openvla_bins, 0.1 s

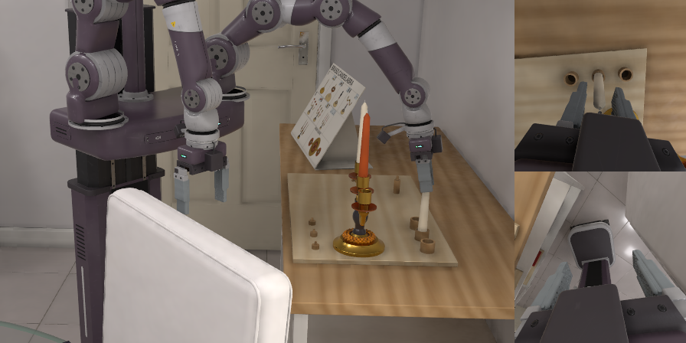R -114 61 1560, -2 95 32, -70 21 -68, 94. L 407 29 1807, 18 95 26, -27 30 -91, 40. Base. Camera 751, 2 -95 -32

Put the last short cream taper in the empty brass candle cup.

128 128 128 128 128 128 255 128 128 127 128 128 128 0 128 128 128
